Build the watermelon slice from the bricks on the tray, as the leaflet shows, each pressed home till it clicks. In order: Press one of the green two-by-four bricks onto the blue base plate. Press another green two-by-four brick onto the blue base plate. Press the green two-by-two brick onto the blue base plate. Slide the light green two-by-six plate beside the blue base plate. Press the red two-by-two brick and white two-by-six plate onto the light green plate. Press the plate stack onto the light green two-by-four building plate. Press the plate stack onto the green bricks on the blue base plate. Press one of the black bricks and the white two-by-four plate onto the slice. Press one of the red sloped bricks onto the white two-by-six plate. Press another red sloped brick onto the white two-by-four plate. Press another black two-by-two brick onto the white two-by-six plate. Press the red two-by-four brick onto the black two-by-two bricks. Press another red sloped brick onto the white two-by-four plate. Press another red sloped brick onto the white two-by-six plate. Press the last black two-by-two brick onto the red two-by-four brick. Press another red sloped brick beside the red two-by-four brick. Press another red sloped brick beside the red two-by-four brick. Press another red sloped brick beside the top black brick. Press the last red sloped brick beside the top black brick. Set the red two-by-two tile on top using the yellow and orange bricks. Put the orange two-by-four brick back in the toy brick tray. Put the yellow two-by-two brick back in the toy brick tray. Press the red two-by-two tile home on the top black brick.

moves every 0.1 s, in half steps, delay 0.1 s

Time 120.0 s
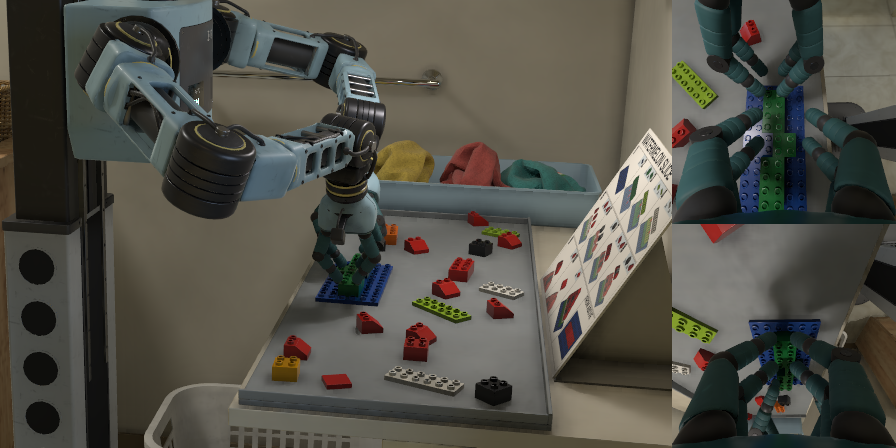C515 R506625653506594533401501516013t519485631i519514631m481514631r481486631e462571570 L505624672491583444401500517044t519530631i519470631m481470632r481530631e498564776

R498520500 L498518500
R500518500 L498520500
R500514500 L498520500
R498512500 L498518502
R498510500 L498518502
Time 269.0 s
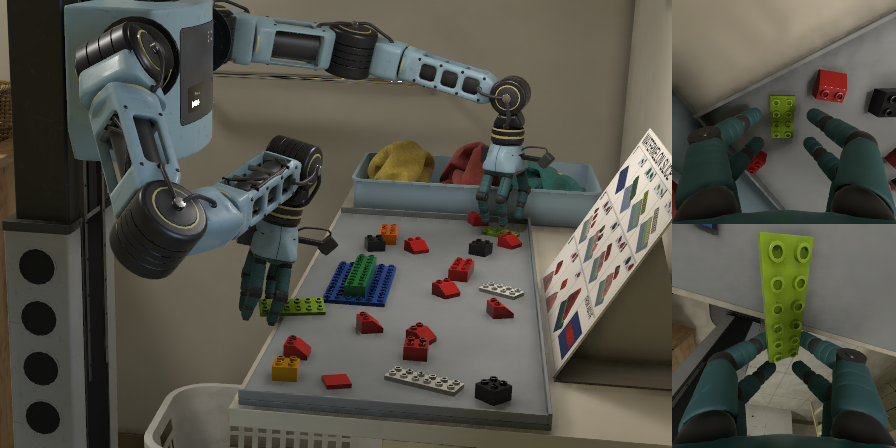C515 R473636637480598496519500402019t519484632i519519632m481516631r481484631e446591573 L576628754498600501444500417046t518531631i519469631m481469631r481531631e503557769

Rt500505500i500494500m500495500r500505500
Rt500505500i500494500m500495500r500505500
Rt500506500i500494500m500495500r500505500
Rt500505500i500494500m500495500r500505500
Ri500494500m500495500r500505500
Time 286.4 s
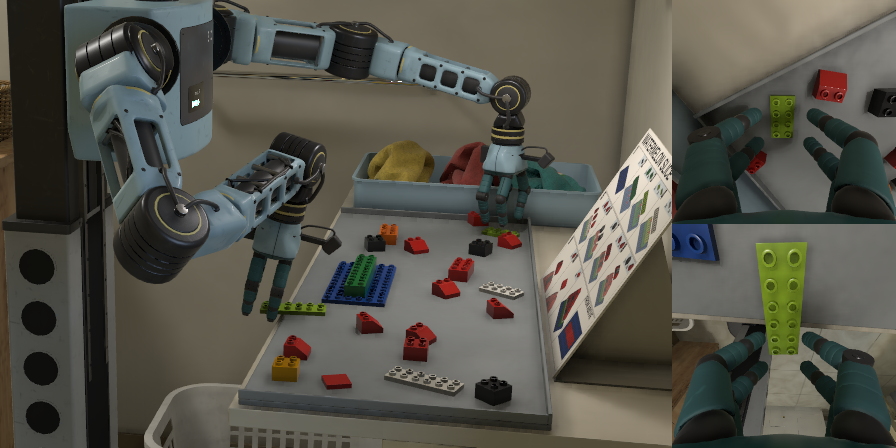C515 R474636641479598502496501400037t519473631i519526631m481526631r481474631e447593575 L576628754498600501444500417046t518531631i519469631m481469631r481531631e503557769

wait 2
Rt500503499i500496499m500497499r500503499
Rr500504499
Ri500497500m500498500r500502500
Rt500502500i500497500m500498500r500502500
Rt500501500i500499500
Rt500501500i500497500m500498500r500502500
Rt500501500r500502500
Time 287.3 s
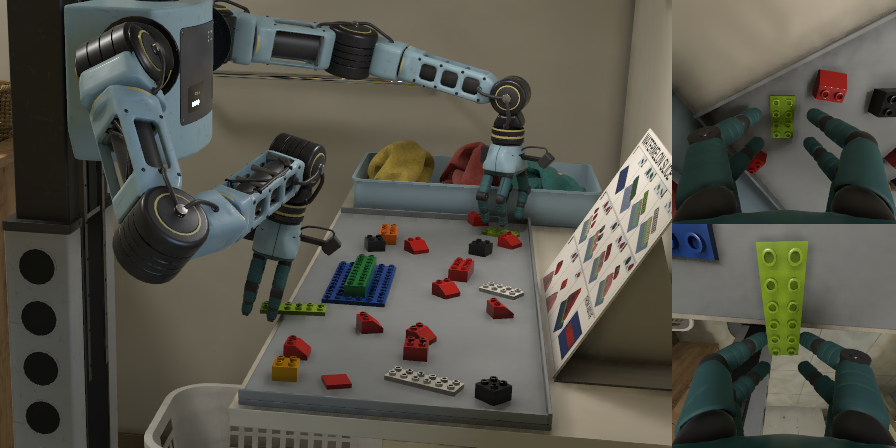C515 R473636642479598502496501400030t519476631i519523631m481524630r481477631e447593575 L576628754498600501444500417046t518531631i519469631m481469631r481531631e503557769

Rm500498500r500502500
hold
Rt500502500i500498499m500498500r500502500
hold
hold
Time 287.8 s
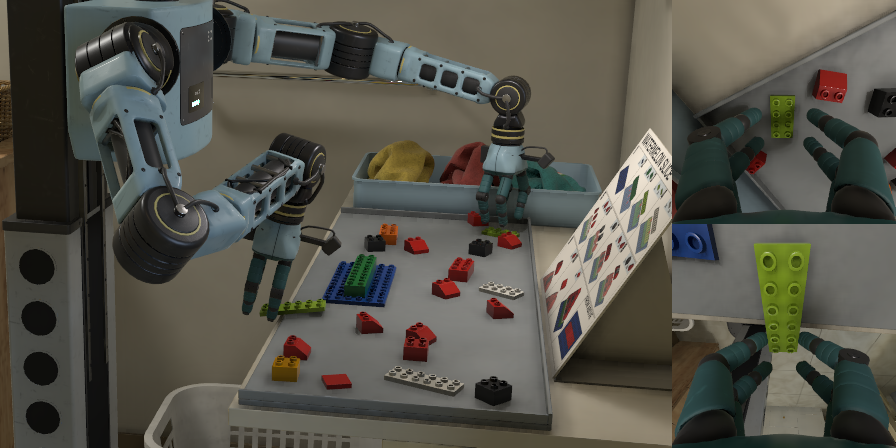C515 R474636642479598502496501400029t519477631i519522631m481521630r481479631e447593575 L576628754498600501444500417046t518531631i519469631m481469631r481531631e503557769

R498498498i500499500r500499500
R498496498m500501500
R498494500
R498492500i500501500
Rt500499500i500502500m500502500r500498500
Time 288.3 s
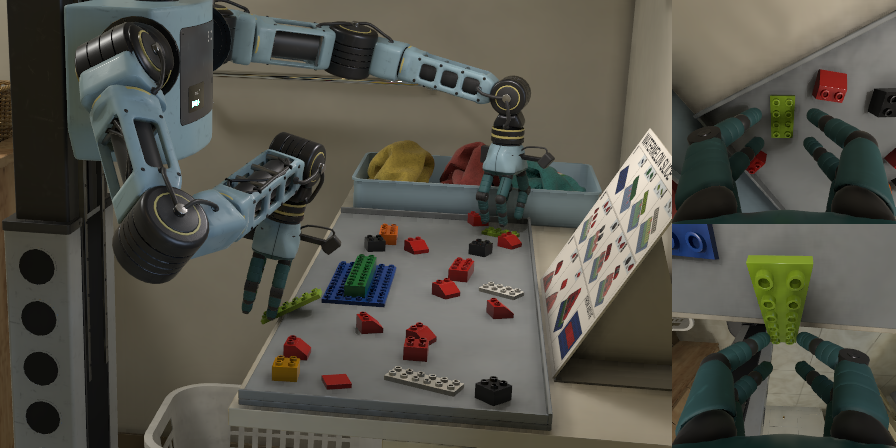C515 R473635641479598502496501400026t519478631i519521631m481521630r481479631e447593575 L576628754498600501444500417046t518531631i519469631m481469631r481531631e503557769

hold
hold
Rt500499500
hold
hold
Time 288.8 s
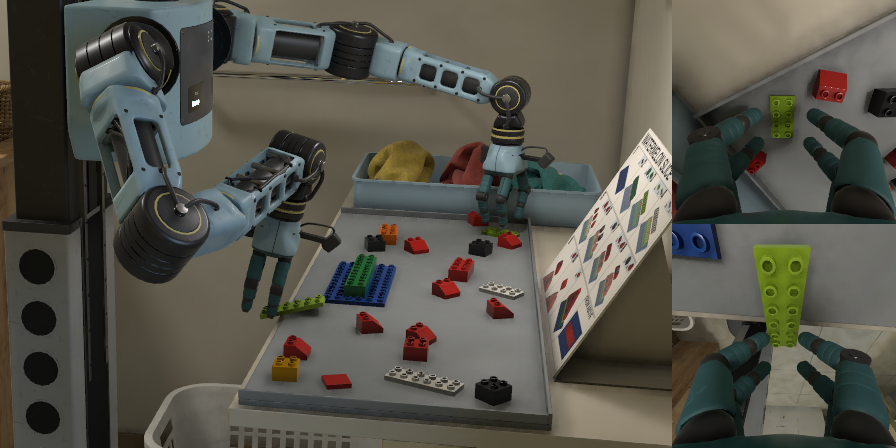C515 R473635641479598502496501400029t519477631i519523631m481523630r481477631e447593575 L576628754498600501444500417046t518531631i519469631m481469631r481531631e503557769

R500496500
R500494500
R502490500
R500490500
R500492498
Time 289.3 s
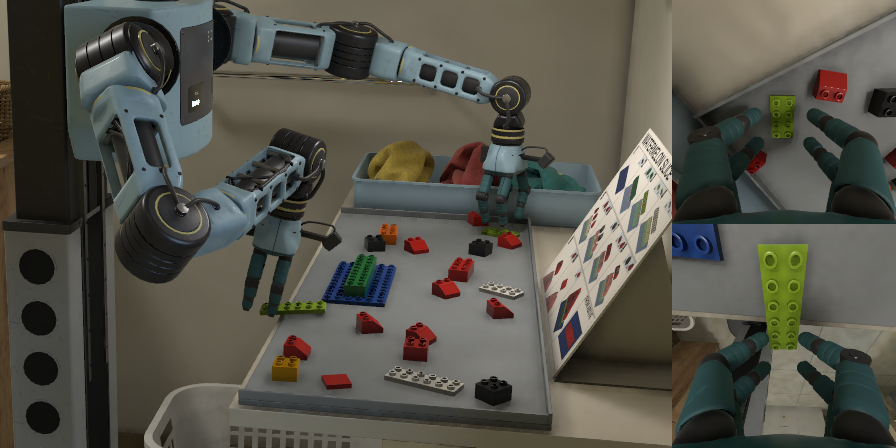C515 R474634642479598502496501400030t519477631i519523631m481523630r481477631e447593575 L576628754498600501444500417046t518531631i519469631m481469631r481531631e503557769

hold
hold
hold
Rt500497500i500504500m500504500r500496500
hold
hold
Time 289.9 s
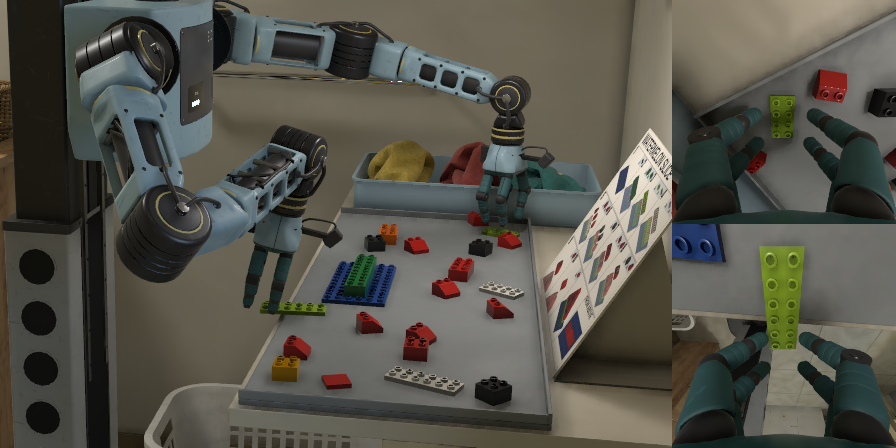C515 R474633641479598502496501400032t519476631i519524631m481524630r481476631e447593575 L576628754498600501444500417046t518531631i519469631m481469631r481531631e503557769

hold
R498500500
R494508501
R492514501
R492516501
R494510501
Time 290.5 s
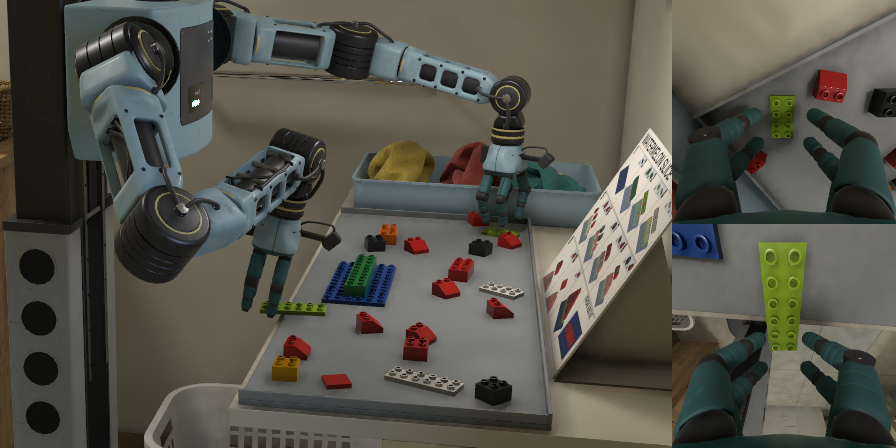C515 R473634642479598502496501400037t519474631i519527631m481527631r481473631e447593575 L576628754498600501444500417046t518531631i519469631m481469631r481531631e503557769

R496506501
hold
hold
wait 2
Rt500510500i500489500m500489500r500511500
Rt500503500i500496500m500496500r500504500
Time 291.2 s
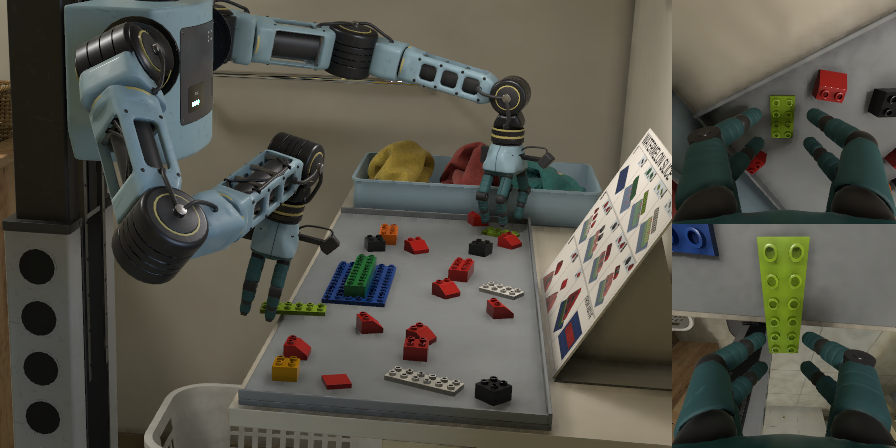C515 R473635642479598502496501400036t519474631i519527631m481527631r481473631e446593575 L576628754498600501444500417046t518531631i519469631m481469631r481531631e503557769

Rt500504500i500497500
Rt500505500i500495500m500496500r500504500
Ri500495500
hold
Rt500502499m500499500r500501500
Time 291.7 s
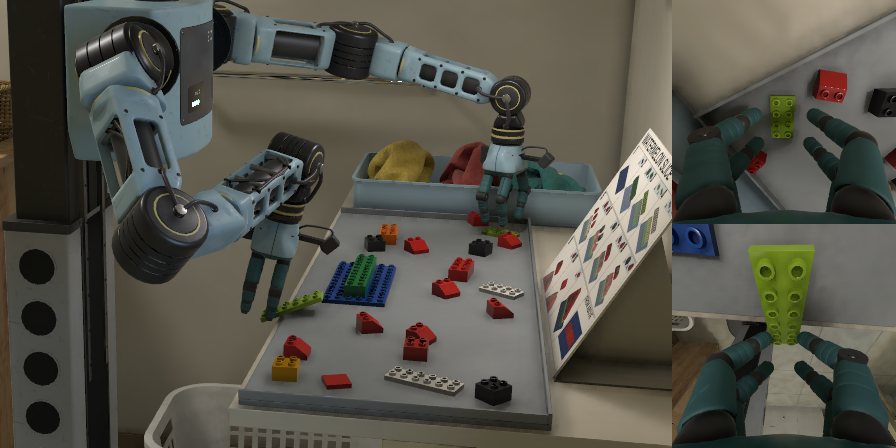C515 R473635642479598502496501400023t519481632i519521632m481519631r481481631e446593575 L576628754498600501444500417046t518531631i519469631m481469631r481531631e503557769

Rt500505498i500493498m500495499r500505499
Rt500501500i500497500m500498501r500502501
Rt500504499i500495498m500496499r500504499
Rt500506498i500492497m500493497r500508497
Ri500491497m500492497
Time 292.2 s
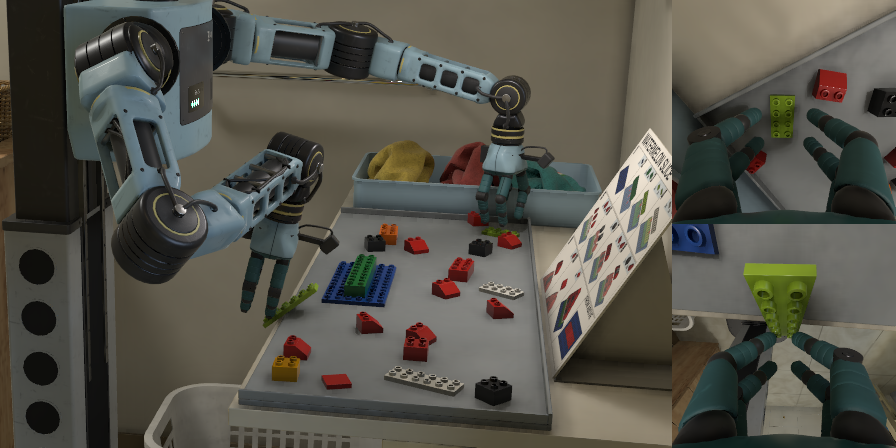C515 R473635642479598502496501400014t519485631i519515630m481515631r481485631e446593575 L576628754498600501444500417046t518531631i519469631m481469631r481531631e503557769

Rt500502500i500496499m500497499r500503499
R500498500t500498501i500500501m500501501r500499501
R500496500
R502496500t500497501i500503502m500503502r500497502
R502494500i500503501
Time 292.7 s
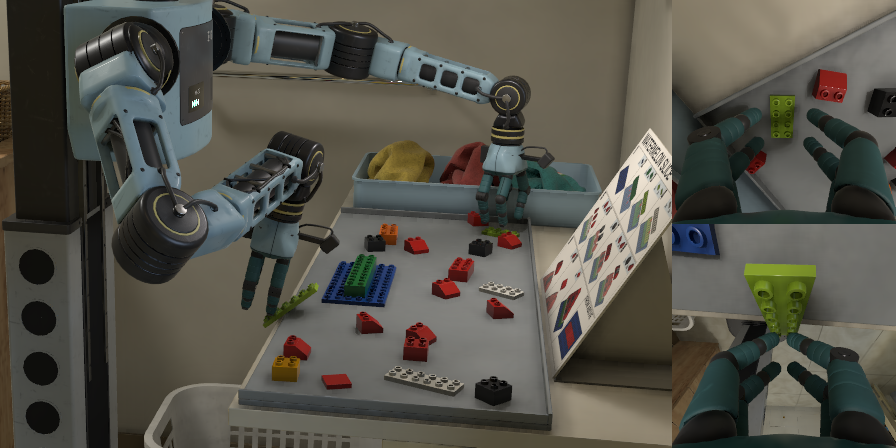C515 R473635642479598502496501400007t519488630i519511629m481511629r481489629e446593575 L576628754498600501444500417046t518531631i519469631m481469631r481531631e503557769

R502494500m500502501r500498501
R502492500t500499500m500502500r500498500
R502492500t500498501i500503501m500503501r500497501
R502490500i500503501
R502490500
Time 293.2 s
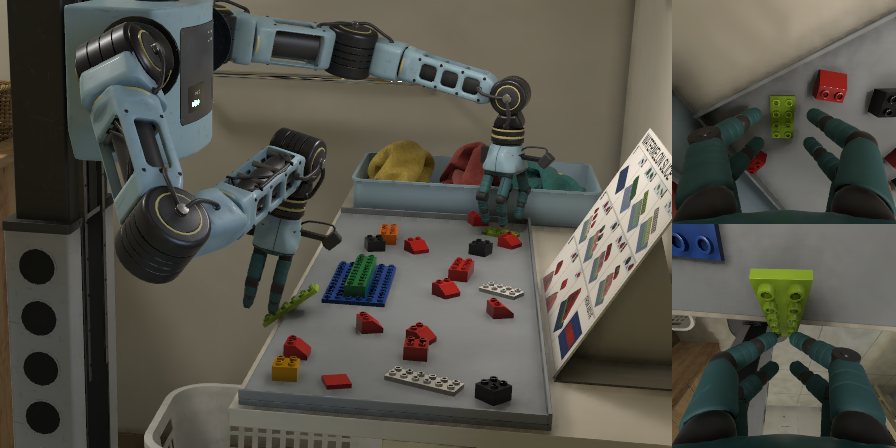C515 R474634642479598502496501400013t519485631i519514630m481515631r481486631e447593575 L576628754498600501444500417046t518531631i519469631m481469631r481531631e503557769

R502490500
R500490500r500499500
R500490498
R502490498
R502490500
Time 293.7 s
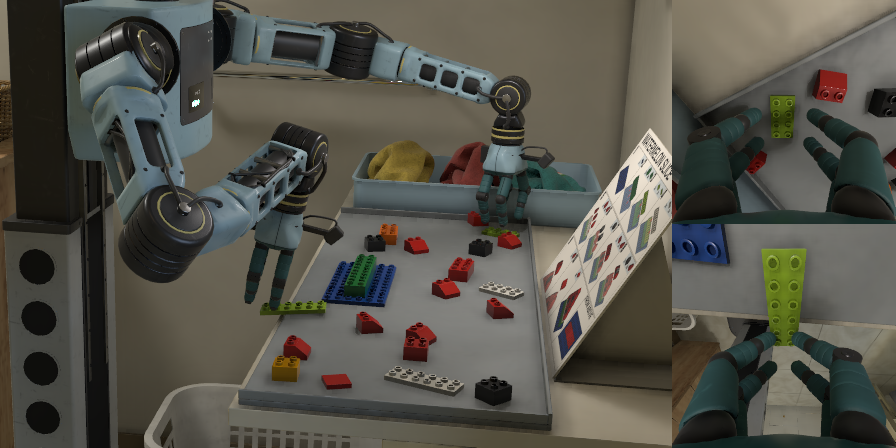C515 R474632642479598502496501400015t519484631i519516631m481516631r481484631e448593575 L576628754498600501444500417046t518531631i519469631m481469631r481531631e503557769

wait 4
R498500498
hold
hold
R501488496499498492500t500489500i500511500m500512500r500489500
R505476493500494484500t500485500i500515500m500516500r500485500
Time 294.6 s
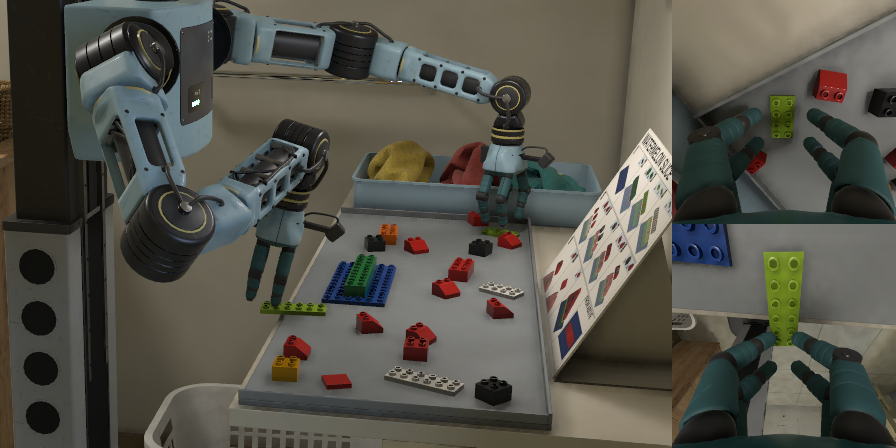C515 R475631642479598502496501400015t519484631i519516631m481516631r481484631e449593576 L576628754498600501444500417046t518531631i519469631m481469631r481531631e503557769

R512460484499490474500i500514500
R521454477500484468500
R528456470500476472500
R538464465501468480500
R545476458501462490500
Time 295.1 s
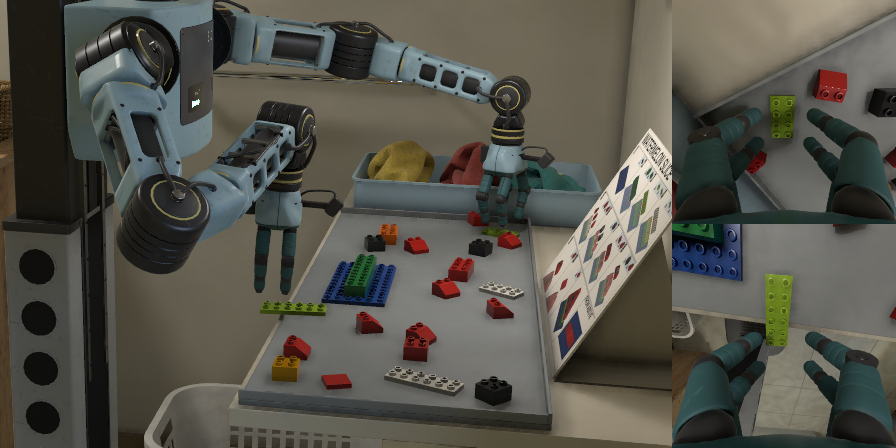C515 R478623638496600500505501400045t519469631i519530631m481531631r481470631e448588571 L576628754498600501444500417046t518531631i519469631m481469631r481531631e503557769

R550486451499458496500
R552494449500454500500
R553496447500454500500
R553498447500454498500
R555496444500454498500
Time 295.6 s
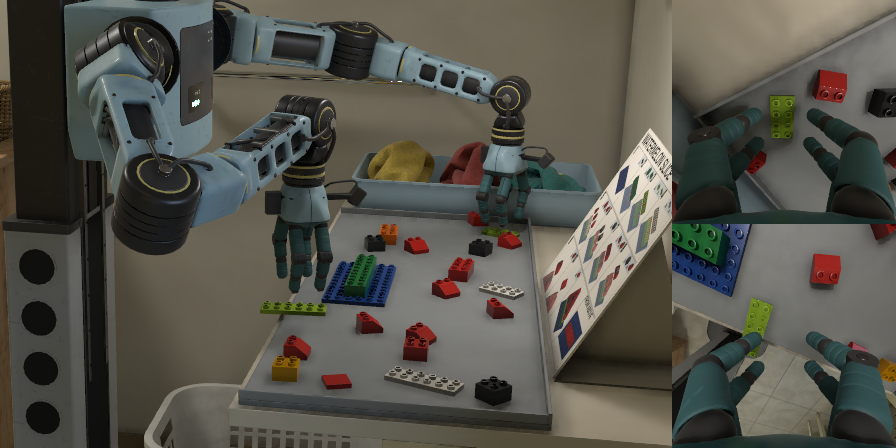C515 R489621628499600501535501406045t519469631i519531631m481531631r481469631e447581566 L576628754498600501444500417046t518531631i519469631m481469631r481531631e503557769

R555498444500454498500
R555498444500454500500
R555498446500454498500
R554498449500454498500
R554498449500454498500
